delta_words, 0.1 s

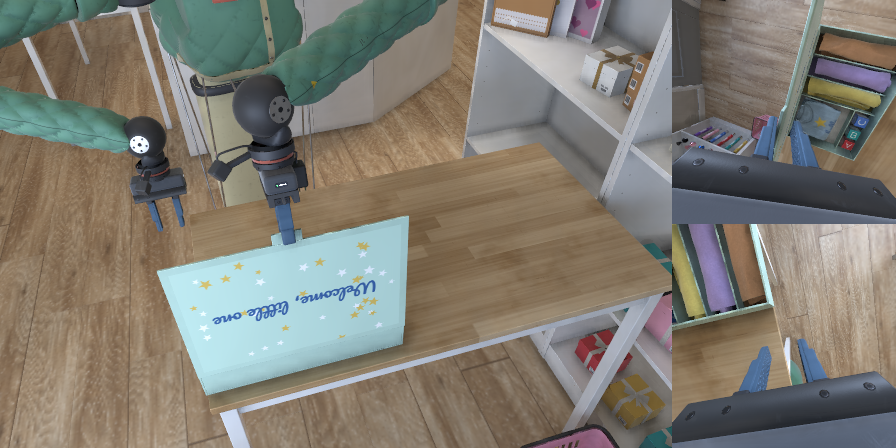R -414 806 880, 6 97 -21, -96 0 -27, 38. L -105 590 611, 8 96 -27, -26 28 93, 20. Base. Camera 962, -3 68 73, 100 4 0

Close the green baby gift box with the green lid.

R right 0 L left 9 down 5 away 29 tipnear 3 tipright 1
